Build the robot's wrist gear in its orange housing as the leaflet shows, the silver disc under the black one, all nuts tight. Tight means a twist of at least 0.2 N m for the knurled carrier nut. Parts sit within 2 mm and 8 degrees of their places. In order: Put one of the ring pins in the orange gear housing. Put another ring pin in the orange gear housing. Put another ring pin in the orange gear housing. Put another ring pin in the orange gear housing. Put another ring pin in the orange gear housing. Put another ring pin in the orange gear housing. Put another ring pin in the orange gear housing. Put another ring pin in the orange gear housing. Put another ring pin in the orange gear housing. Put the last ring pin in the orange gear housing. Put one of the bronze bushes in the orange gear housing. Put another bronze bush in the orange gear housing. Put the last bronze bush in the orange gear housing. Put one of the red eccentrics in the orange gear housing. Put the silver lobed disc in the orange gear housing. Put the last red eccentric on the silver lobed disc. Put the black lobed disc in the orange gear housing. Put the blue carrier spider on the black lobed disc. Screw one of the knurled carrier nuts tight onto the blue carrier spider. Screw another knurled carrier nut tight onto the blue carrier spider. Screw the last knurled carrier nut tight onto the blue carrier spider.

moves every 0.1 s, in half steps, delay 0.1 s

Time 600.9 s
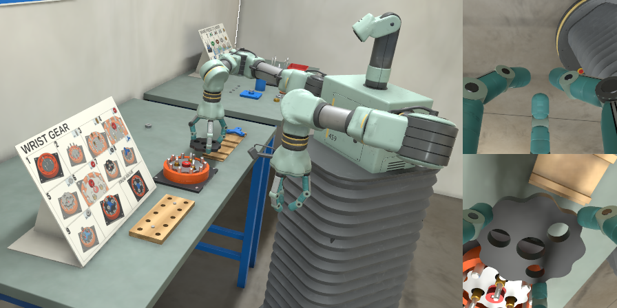C524 R495650624500600501589500454097t500446647i541523646m441534646e519594689 L546636498500600500468500595021t500518646i516491647m484491647e597571450

R475454425500606500500
R472472417500608500500
R473482414498608501500
R473488414499610503500
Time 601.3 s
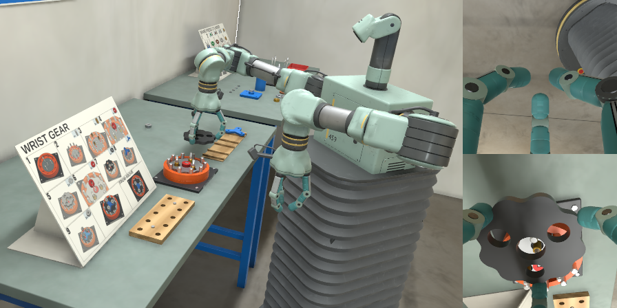C524 R491641612500600501547501412097t500446647i541523646m440534646e510590679 L545636497500600500468500595021t500518646i516491647m484491647e597571450

R473494414499608503500
R473506419501602502500
R475518427498588501500
R484532447498558501500
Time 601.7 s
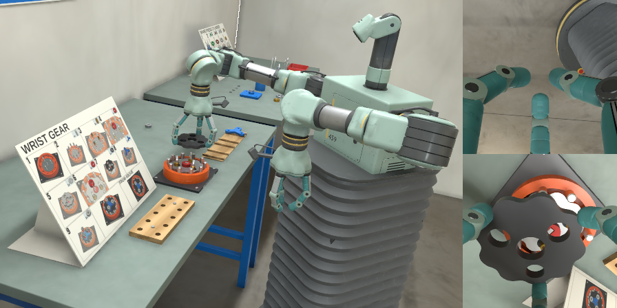C524 R486641597500600501484501401097t500446647i540522646m440534646e501592664 L546636497500600500468500595021t500518646i516491647m484491647e597571450

R492538468498530501500
R499528487i472487492m532480499
hold
hold
